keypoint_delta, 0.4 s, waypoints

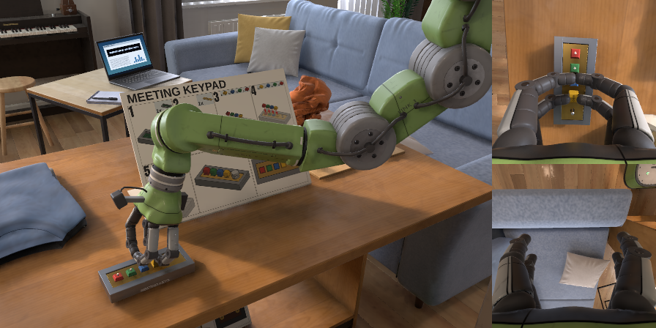R 937 366 1471, 0 100 0, -85 0 -53, 126, tips 18 -74 147, 18 74 147, -18 74 147, -18 -74 147. L -179 532 655, -29 94 -17, -55 -2 83, 0, tips 18 7 130, 18 -5 130, -18 -13 131, -18 12 131. Base. Camera 574, 0 46 89, 100 -1 0

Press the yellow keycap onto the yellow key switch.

R500500500499500500499500500 L499501500500500500501500500t500498498i500506497m500506497r500495497 B500500500
